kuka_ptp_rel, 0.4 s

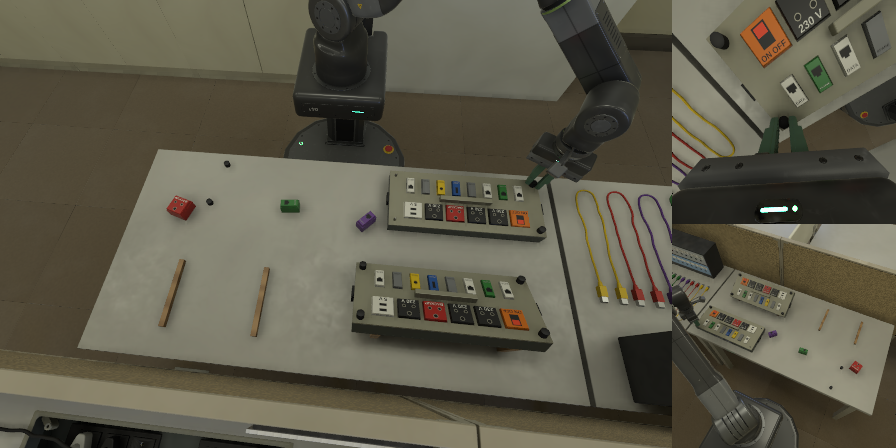R joints -63 56 70 0 55 93, 389 497 770, 0 0 -100, -50 -87 0, 14. Torso joints 380. Base. Camera 843 76 1430, -41 -6 -91, -10 100 -2

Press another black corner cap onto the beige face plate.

PTP_REL {A1 0.06, A2 0.01, A3 -0.03, A4 0.10, A5 0.12, A6 -0.13}
GRIP(28.6)
